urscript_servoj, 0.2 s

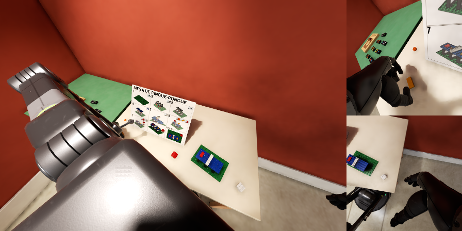R joints 67 80 -65 111 -80 84 -144, 331 -328 313, -57 29 -77, 82 8 -57, 96, tips 15 -12 123, 21 106 124, 4 106 125, -13 107 122, -28 104 102. L joints 7 90 -84 110 3 -57 161, 119 576 26, 1 3 -100, -22 -98 -4, 23, tips 17 -21 107, 17 -73 108, 7 -44 74, -10 -41 66, -21 -39 59. Torso joints 399. Base. Head 40 52. Camera 47 49 724, 47 39 -79, 64 -77 0
servoj([1.1713, 1.3877, -1.1266, 1.9290, -1.3920, 1.4688, -2.5056]) # right
rq_move(0) # right
set_thumb([0.015, -0.012, 0.123]) # right
set_index([0.021, 0.106, 0.124]) # right
set_middle([0.004, 0.106, 0.125]) # right
set_ring([-0.013, 0.107, 0.122]) # right
set_little([-0.028, 0.104, 0.102]) # right
servoj([0.1254, 1.5774, -1.4706, 1.9123, 0.0448, -0.9979, 2.8080]) # left
rq_move(195) # left
set_thumb([0.017, -0.021, 0.107]) # left
set_index([0.017, -0.073, 0.108]) # left
set_middle([0.007, -0.044, 0.074]) # left
set_ring([-0.010, -0.041, 0.066]) # left
set_little([-0.021, -0.039, 0.059]) # left
set_torso([0.399])
set_base([0.000, 0.000, 0.0000])
set_head([0.6969, 0.9082])

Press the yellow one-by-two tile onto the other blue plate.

servoj([0.1244, 1.5753, -1.4709, 1.9048, 0.0430, -0.9913, 2.8109]) # left
set_thumb([0.016, -0.021, 0.107]) # left
set_index([0.016, -0.073, 0.108]) # left
set_middle([0.007, -0.043, 0.074]) # left
set_ring([-0.010, -0.040, 0.066]) # left
set_base([0.000, 0.000, 0.0003])
